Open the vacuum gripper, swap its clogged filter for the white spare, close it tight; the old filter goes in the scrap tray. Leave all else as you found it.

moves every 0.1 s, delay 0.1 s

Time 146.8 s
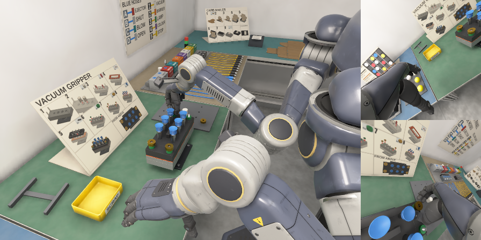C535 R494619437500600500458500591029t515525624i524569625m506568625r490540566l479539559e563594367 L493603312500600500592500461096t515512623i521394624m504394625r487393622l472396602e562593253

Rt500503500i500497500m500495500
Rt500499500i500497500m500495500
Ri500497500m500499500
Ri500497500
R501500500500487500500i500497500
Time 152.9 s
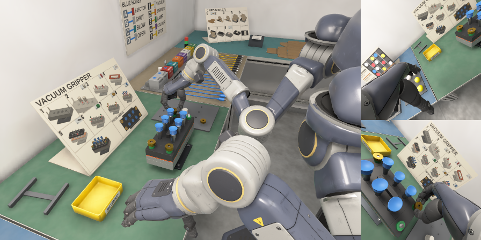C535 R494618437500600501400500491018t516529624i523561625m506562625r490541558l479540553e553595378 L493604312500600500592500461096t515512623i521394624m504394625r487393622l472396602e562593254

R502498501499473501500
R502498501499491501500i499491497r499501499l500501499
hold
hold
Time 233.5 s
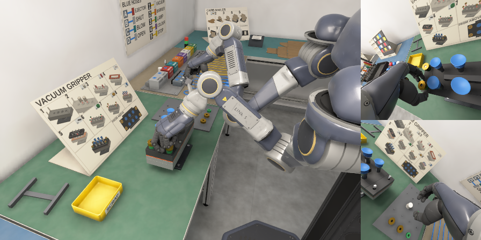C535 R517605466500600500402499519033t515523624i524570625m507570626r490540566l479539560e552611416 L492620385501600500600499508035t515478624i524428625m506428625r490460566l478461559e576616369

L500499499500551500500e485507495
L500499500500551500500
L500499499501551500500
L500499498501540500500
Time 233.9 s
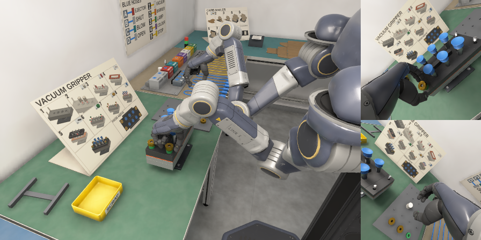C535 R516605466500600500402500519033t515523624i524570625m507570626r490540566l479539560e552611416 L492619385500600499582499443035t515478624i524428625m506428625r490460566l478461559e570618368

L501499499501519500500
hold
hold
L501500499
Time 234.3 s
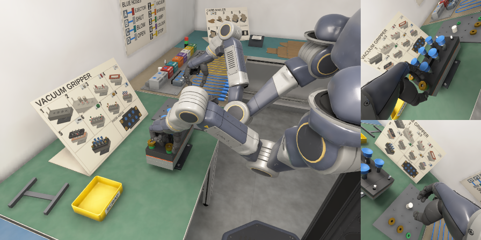C535 R516605466500600500402499519033t515523624i524570625m507570626r490540566l479539560e552611416 L492619385500600500564500423035t515478624i524428625m506428625r490460566l478461559e563618369

hold
hold
L500501499
hold
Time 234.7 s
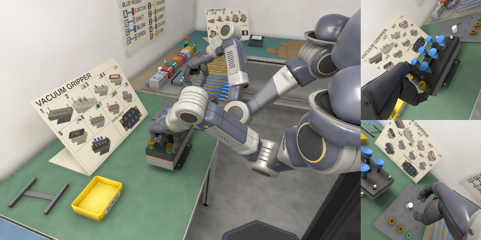C535 R516605466500600500402500519033t515523624i524570625m507570626r490540566l479539560e552611416 L492619385500600500564500423035t515478624i524428625m506428625r490460566l478461559e563618369

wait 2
Lt500496500i499505500m500505500
hold
Lt500496500i500505500m500505500
Lt500497500i500505500m500505500
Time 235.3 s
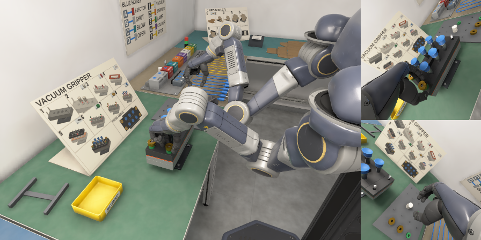C535 R516605466500600500402500519033t515523624i524570625m507570626r490540566l479539560e552611416 L492620385500600500564500423028t515475624i523432625m506432625r490460566l478461559e563618368

Lt500497500i500505500m500505500
Lt500497500i500506500m500505500
Lt500496500i500500499m500501499
Lt501494498i499504498m500503498r500500499
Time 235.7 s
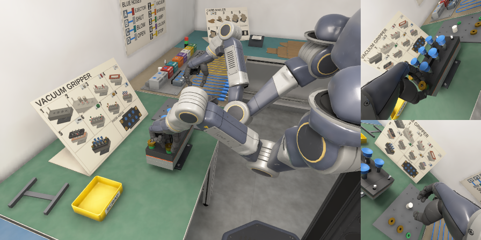C535 R516605466500600500402500519033t515523624i524570625m507570626r490540566l479539560e552611416 L492620385500600500564500423021t515472624i524436625m506437625r490460566l478461559e563618369

L501500498t501487496i499508497m500507497r500500497l501499498
Lt502481494i498511497m500510496
L501499499500488500500r500500497l501500497e510499502
L501499499500467500500i498511497r500500497l500500498
L501499499500454500500r500500497l500500498
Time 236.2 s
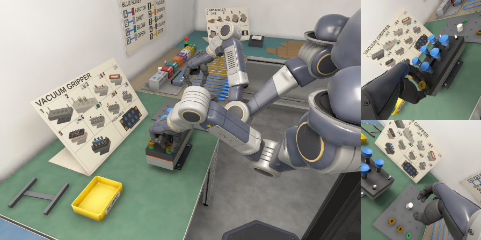C535 R516605466500600500402500519033t515523624i524570625m507570626r490540566l479539560e552611416 L492620385500600500575500434018t515471624i524437625m506438625r490460562l479460556e565618369

L501499499500450500500r500500497l500500498
L501500499499449500500
L501500499499449500500r500499497l500499498e514486513
L501499499500448500500
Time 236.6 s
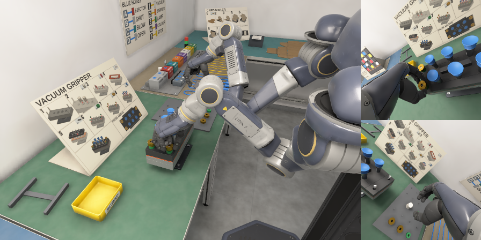C535 R516605466500600500402499520033t515523624i524570625m507570626r490540566l479539560e552611416 L492620385501600500600499504018t515470624i524437625m506438625r490460559l479460554e576617369

L501499499500449500500
L501499499499461501500r499499499l500499498
L501499499499481501500
hold
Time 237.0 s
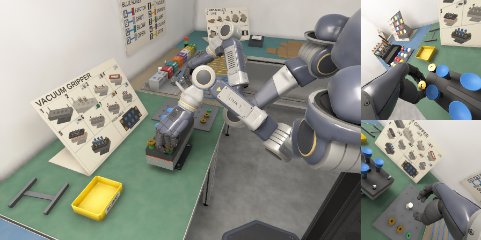C535 R516605466500600500402500519033t515523624i524570625m507570626r490540566l479539560e552611416 L492620385500600500578501563018t514470624i524437625m506438625r490459557l478459552e576609376

Lr500499499
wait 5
L501499499t502491498i499505499m500504499
Lt499500500i500501500m500501500
Lt500501500i500499500m500499500
L501499499t500503500i500497500m500497500
Lt500503500i500496500m500496500
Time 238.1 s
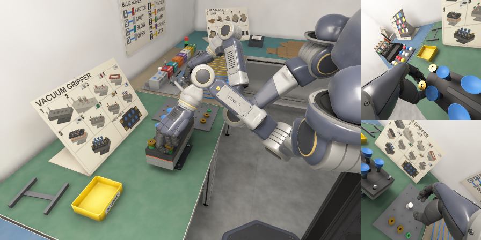C535 R516605466500600500402500519033t515523624i524570625m507570626r490540566l479539560e552611416 L492619385500600500577501564021t514472624i524436626m506437625r490458556l478458551e576609377

Lt500506500i500492500m500492500r500501502l500501501
Lt500504500i500494500r500503503l501503503
Lt501503500r500501506l500502505
Lr500500504l500501503
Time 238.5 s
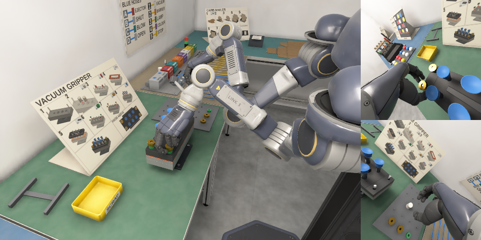C535 R517605466500600500402499519033t515523624i524570625m507570626r490540566l479539560e552611416 L492619385500600500577500564033t514477624i524428626m506429625r490459558l478460552e576609377

Li499500500r500501503l500500502
L501500499500512499500r500500502l501500502
L501500499500532499500r500500502e508512488
L501500499501546500500r500500502l500500502
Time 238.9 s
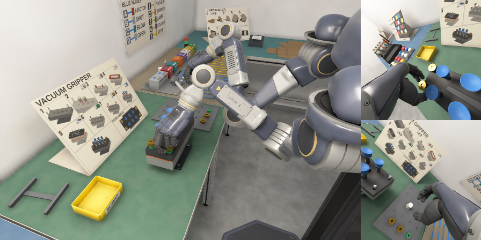C535 R516605466500600500402500519033t515523624i524570625m507570626r490540566l479539560e552611416 L492619385501600500581500558035t515478624i524428626m506428625r490460563l478461556e576609376

L501499498501551500500r500500502l500500502
L500499498500551501500r500500502
L500499499500551501500l500500501
L500500499500551500500
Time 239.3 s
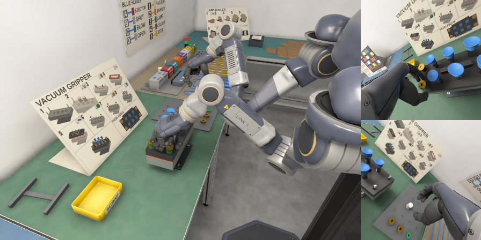C535 R517605466500600500402499519033t515523624i524570625m507570626r490540566l479539560e552611416 L492619385500600499599500488035t515478624i523428626m506428625r490460565l479461559e576617369

L500500499501551500500e468497506
L501499499501539500500
L501499499501519500500
hold
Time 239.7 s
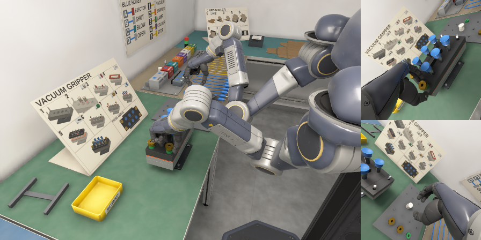C535 R516605466500600500402500519033t515523624i524570625m507570626r490540566l479539560e552611416 L492619385499600500567500426035t515478624i523428626m506428625r490460566l478461559e565617370

hold
hold
Lt500496501i500506500m500505500
hold
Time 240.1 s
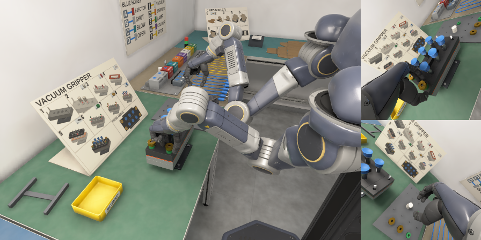C535 R517605466500600500402499519033t515523624i524570625m507570626r490540566l479539560e552611416 L492619385500600500564500423035t515478624i523428626m506428625r490460566l478461559e564617370

Lt500495500i500507500m500505500
Lt500494500i500507500m500505500
Lt500494500i500507500m500505500
Lt500495500i500502499m500505500
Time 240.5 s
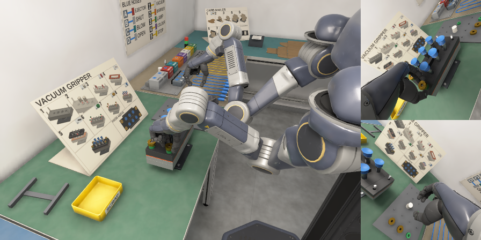C535 R516605466500600500402500519033t515523624i524570625m507570626r490540566l479539560e552611416 L492619385500600500564500423023t515473625i524435626m506434625r490460566l478461559e564617370

Lt500495498i500505498m500502499
Lt501488496i499509497m500505497r500499498l501500499
Lt501485495i498510497m500506497r500500497l501499497
Lr500500497
L501499499500488500500i498510497r500500497l501500497
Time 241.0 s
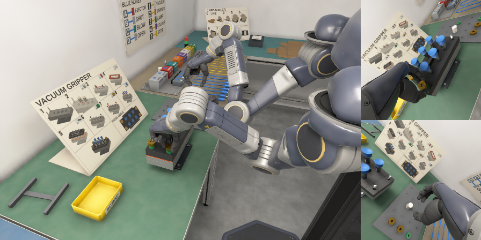C535 R516605466500600500402500519033t515523624i524570625m507570626r490540566l479539560e552611416 L492620385500600500564500423019t515470624i524437626m506436625r490460564l479461558e564617370

L501499499500467500500r500500497l500500498
L501499499499454500500t502486496r500500497l500500498e531500497
L501499499499450500500t503485496m500507497r500500497l500500498
L501499499500449500500t503483495i498511497m499508497l500499498
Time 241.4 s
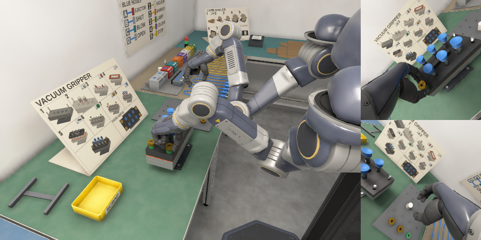C535 R516605466500600500402500520033t515523624i524570625m507570626r490540566l479539560e552611416 L492620385501600500590499456018t514470624i524437626m506436625r490460561l479460555e572617369

L501499499500448500500t504481494i498512496m499509496r500499497l500499498
L501499499499448500500i498513496
L501499499499449500500l500499499
L501499498500461501500r500499499l500499499e494481519
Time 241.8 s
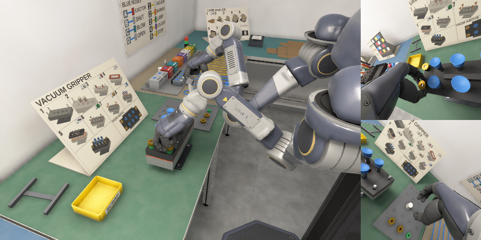C535 R516605466500600500402500519033t515523624i524570625m507570626r490540566l479539560e552611416 L492619385501600500594499533018t515470624i525437626m506437625r490459557l479459552e578612373

L501499498500481501500
hold
Lm500508497r499499499
hold
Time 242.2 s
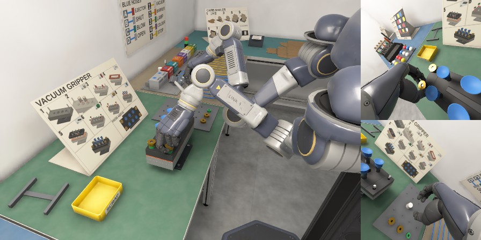C535 R516605466500600500402500519033t515523624i524570625m507570626r490540566l479539560e552611416 L492619385500600500576500565017t516470624i525437626m506437625r490458556l478458551e577607378

Lt501490497i498506498m500504498
Lt499500500i500501500m500499500r501501500
Lt500501500i500499500m500498500
Lt500502500i500498500m500497500
Lt500503500i500497500m500496500
Lt500507499i500491499m500493500r500501502l500501501
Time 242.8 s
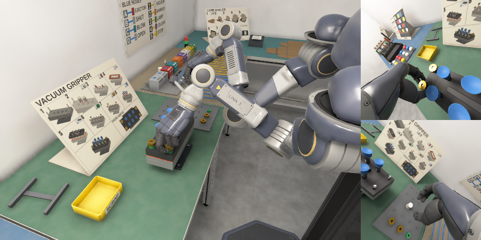C535 R517605466500600500402499519033t515523624i524570625m507570626r490540566l479539560e552611416 L492619385500600500577500564022t516472625i525435626m506435625r491459556l478458551e577607378

Lt499506500i499493499r499501506l501503503
Ll500502505
Lt499501500i499500500l500501503
Lr500500502l500500502
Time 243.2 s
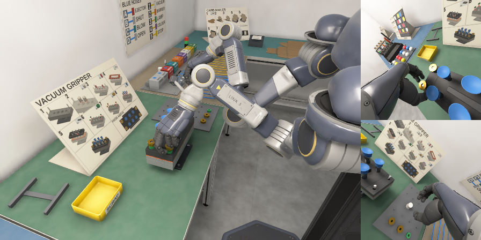C535 R516605466500600500402500519033t515523624i524570625m507570626r490540566l479539560e552611416 L492619385500600500577500564036t515479624i524427625m506429625r490460561l479461554e577607378

L500500499500512500500r500500502l500500502
L501500499500533499500r500500502
L501500499500546499500r500500502l500500502
L501499499500550500500r500500502
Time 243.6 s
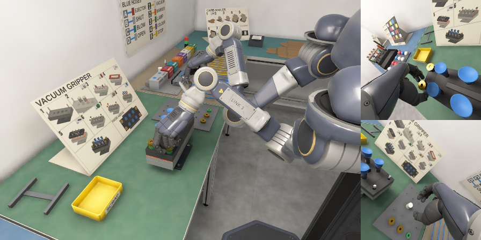C535 R516605466500600500402500519033t515523624i524570625m507570626r490540566l479539560e552611416 L492620385501600500590499545035t515478624i524428625m506428625r490460564l478461557e578610375

L501499499501551501500l501500502
L500499499501551501500r500500501
L500499499500551500500e476501502
L500499499500551500500
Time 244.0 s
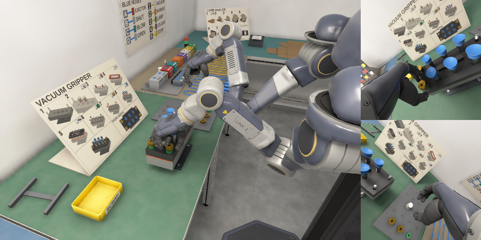C535 R517605466500600500402499519033t515523624i524570625m507570626r490540566l479539560e552611416 L492619385500600499595500469035t515479624i524428625m506428625r490460566l479461559e575617369

L500499499501540500500
L501499498501519500500
hold
L501500499
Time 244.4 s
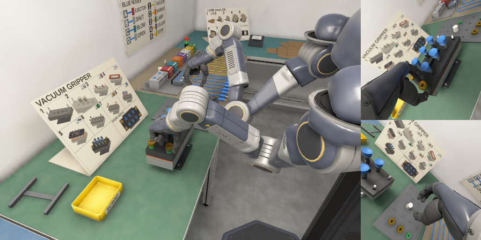C535 R516605466500600500402500519033t515523624i524570625m507570626r490540566l479539560e552611416 L492619385499600500564500423035t515479624i524428625m506428625r490460566l479461559e564616371

hold
Lt500496500i500505500m501504500
hold
Lt500496500i500505500m500504500
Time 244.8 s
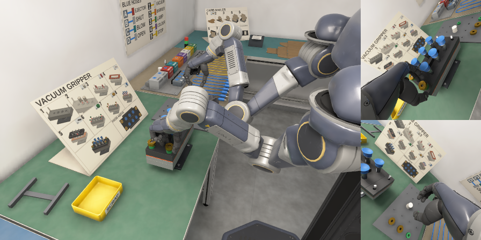C535 R517605466500600500402499519033t515523624i524570625m507570626r490540566l479539560e552611416 L492619385500600500564500423033t515478624i524429625m506429625r490460566l479461559e564616371

Lt500496500i500505500m500504500
Li500505500m500504500
Lt500497500i500505500m500504500
Lt500496500i500500499m500504500
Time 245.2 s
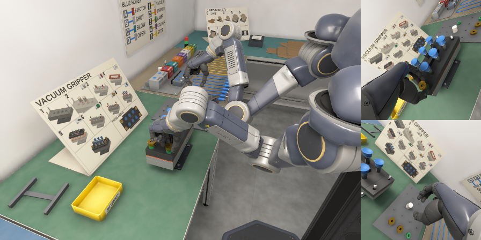C535 R516605466500600500402500519033t515523624i524570625m507570626r490540566l479539560e552611416 L492619385500600500564500423022t515473624i524436626m506435625r490460566l479461559e564616371

Lt500498500i499503499m500501500
Lt501490497i499506498m500503498r500500498l500500498
Lt501487496i499509498m500505497r500500497
L501500499500488500500r500500497l501500497
L501500499500468500500t501488497m500506498r500500497e525501499
L501500499500454500500i498508498r500500497l501500498
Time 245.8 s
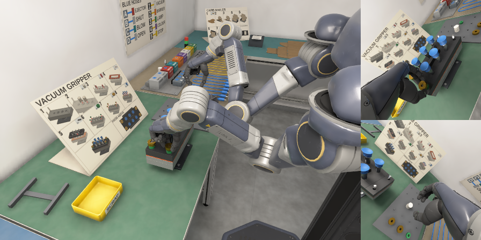C535 R516605466500600500402500519033t515523624i524570625m507570626r490540566l479539560e552611416 L492619385500600500570500428019t515470624i524437625m507436624r490460563l479461557e566616370

L501499499500449500500t502487497i498509498r500500497l500500498
L501500499500449500500t503485496i498510497m499507498r500500497l500500498
L501500499499449500500t503483495i498511497m499508497r500499497l500500498
L501500499499449500500t503482494i498512496m499508497l500499498
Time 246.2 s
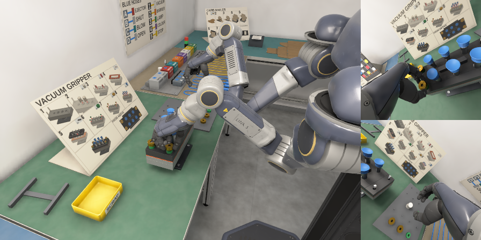C535 R517605466500600500402500519033t515523624i524570625m507570626r490540566l479539560e552611416 L492619385500600500600500494018t514470624i524437626m506437625r490460560l479461554e578615371

L501500499500449500500r500499498l500499498
L501499499500460500500r500499498
L501499498499481500500e496489510
Lr500499499l500499499
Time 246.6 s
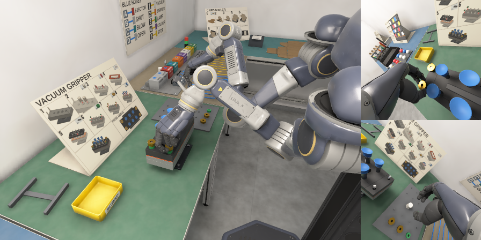C535 R516605466500600500402500519033t515523624i524570625m507570626r490540566l479539560e552611416 L492619385500600500579500561017t514469624i525437626m506437624r490459557l479460552e577608378

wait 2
Lt501491498i499506499m500504499
Lt499500500i500501500m500499500
Lt500501500i500499500m500498500
Lt500502500i500497500m500497500
L501500499t500503500i500496500m500496500
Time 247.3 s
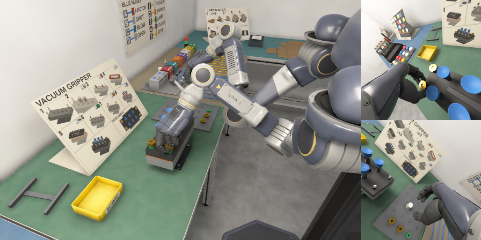C535 R517605466500600500402500519033t515523624i524570625m507570626r490540566l479539560e552611416 L492619385500600499577500564021t515471624i525435626m506436625r490458556l478459551e577606378

Lt500507500i499492499m500494500r500501502l500501502
Lt500505500i499494499m500495500r500503503l501503503
Li499497500r500501506l500502505
Lt500501500m501498500r500500504
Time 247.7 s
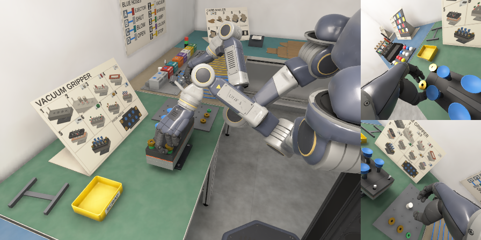C535 R516605466500600500402500519033t515523624i524570625m507570626r490540566l479539560e552611416 L492619385500600499577500564033t515477624i524428625m506430625r491460558l479460553e577607378

Lr500500503l500500502
L500500499501511500500r500500502l501500502
L500500499501532500500m500500501r500500502
L501500499500547500500r500500502l500500502
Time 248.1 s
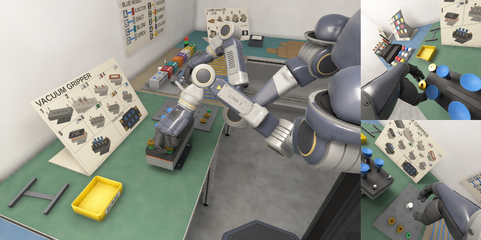C535 R516605466500600500402500519033t515523624i524570625m507570626r490540566l479539560e552611416 L492619385501600500581500559035t515478624i524428626m507428625r491460563l479461557e578607378

L501499498500551500500r500500502
L501499498500551500500l500500501
L500500499501551500500l500500501e485507496
L500500499501551500500
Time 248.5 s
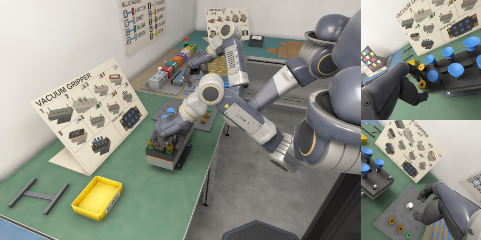C535 R517605466500600500402499519033t515523624i524570625m507570626r490540566l479539560e552611416 L492619385501600499599499488035t515478624i524428626m506428626r491460565l479461559e577615370

L501499499501551500500
L501499499501539501500
L500499499501519501500
hold
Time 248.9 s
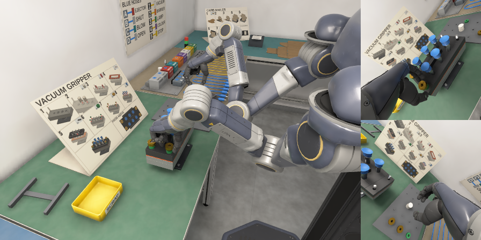C535 R516605466500600500402500519033t515523624i524570625m507570626r490540566l479539560e552611416 L492619385499600500567500426035t515478624i524428626m506428626r491460565l479461559e566615371

hold
hold
Lt500495500i500506500m500506500
hold
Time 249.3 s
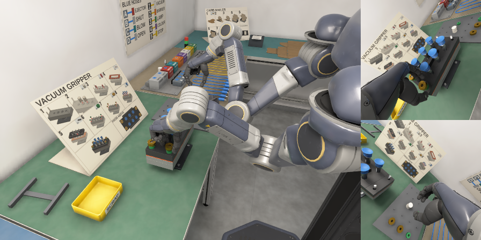C535 R517605466500600500402499519033t515523624i524570625m507570626r490540566l479539560e552611416 L492619385499600500564501423035t515478624i524428626m506428626r491460565l479461559e565615371

Li500506499m500506499
Lt500496500i500506499m500506499
Lt500496500i500505500m500505500
Lt500496500i500499500m500499500
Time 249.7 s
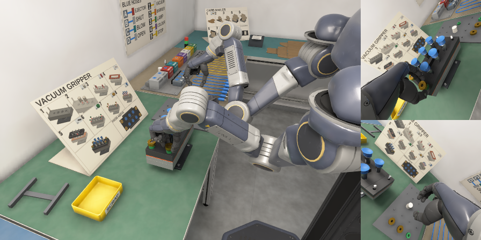C535 R516605466500600500402500519033t515523624i524570625m507570626r490540566l479539560e552611416 L492619385499600500564500423023t515473624i524435625m506435625r491460565l479461559e565615371

Lt501496499i499501499m500502499
Lt501489497i499505498m500506497r499499498l500499498
Lt502483494i498510497m499510496r500500497l501500497
Lt502482494i498510497m499510496r500500497l501499497
L501500499500488500500t502482494i498510497m499510496r500500497l501499497e510499502
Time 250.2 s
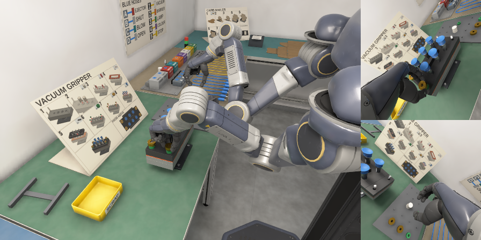C535 R516605466500600500402500519033t515523624i524570625m507570626r490540566l479539560e552611416 L492619385500600500564500423018t515470624i524436625m506437625r490460563l479461557e565615371

L501500499500467499500r500500497
L501499499500453499500r500500497l500500498
L501499499499450500500r500500497l500500498
L501499499499449501500
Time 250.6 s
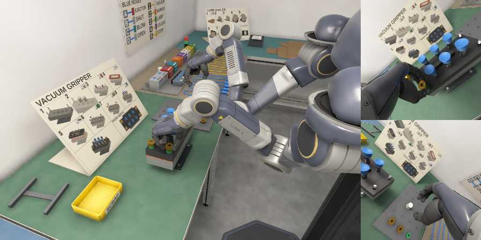C535 R516605466500600500402500519033t515523624i524570625m507570626r490540566l479539560e552611416 L492619385501600500594499466018t515470624i523436625m505437625r490460560l479460554e573615371

L501500499499448501500r500499498l500499498e515486510
L501500499500448500500
L501499499500449500500
L501499499499461500500t501483495i499511497r499499499l500499499
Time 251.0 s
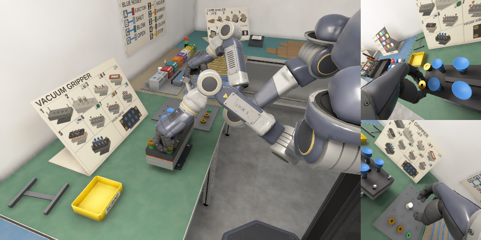C535 R516605466500600500402500520033t515523624i524570625m507570626r490540566l479539560e552611416 L492619385500600500591500542018t515469624i523436625m505437625r490459557l479459552e580610375

L501499499499481500500
L501499498
Li498510497r500499499
hold
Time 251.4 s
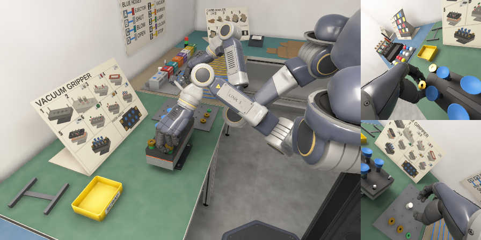C535 R516605466500600500402500519033t515523624i524570625m507570626r490540566l479539560e552611416 L492619385500600499576500564018t514470624i524437625m505438625r490458557l478458551e578606379

Lt501491498i499505499m500504499
Lt499500500i501500500m500499500r500501500
Lt500501500i500499500m500498500
Lt500502500i500497500m500497500
Lt500503500i500497500m500497500
Lt500506500i500494500m500494500r500501502l500501501
Lt501505500m500494500r500501504l501503503
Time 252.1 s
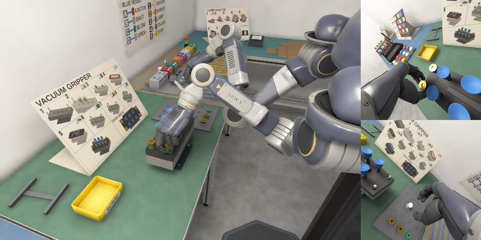C535 R517605466500600500402499519033t515523624i524570625m507570626r490540566l479539560e552611416 L492619385500600499577500564024t514473624i525433625m505434625r490459556l478458551e577606379

Lt501504500i499497500m501496500r500499505l500502505
Li499499500r500500506l500501503
Ll500500502
L501500499501512500500m500499500r500501503l501500502
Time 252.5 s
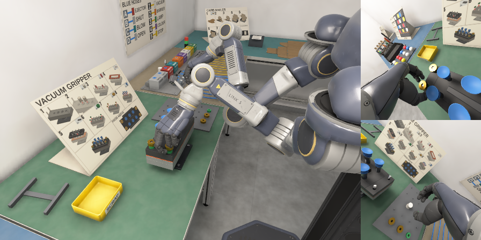C535 R516605466500600500402500519033t515523624i524570625m507570626r490540566l479539560e552611416 L492619385500600499577500564034t515478624i524429625m506429625r490459562l478461555e577606379

L501500499501533500500r500500502
L501499499500546500500r500500502l500500502e508516483
L501499499500550500500l500500502
L500499499500551500500
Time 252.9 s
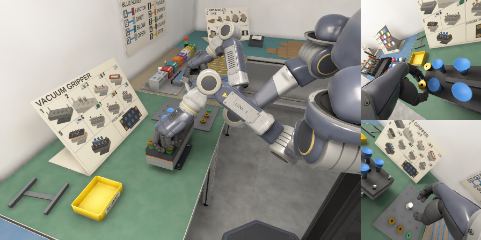C535 R517605466500600500402500519033t515523624i524570625m507570626r490540566l479539560e552611416 L492619385501600500596499527035t515478624i524428625m506428625r490460565l479461558e580611374

L500499498501551501500l500500501
L500500499501551500500
L500500499500551500500e465498507
L501499498500540500500
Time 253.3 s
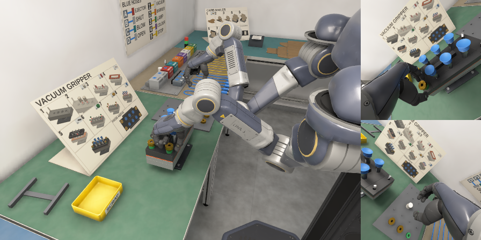C535 R516605466500600500402500519033t515523624i524570625m507570626r490540566l479539560e552611416 L492619385500600499587500451035t515478624i524428625m506428625r490460566l478461559e573615371

L501499499501519500500
hold
hold
hold
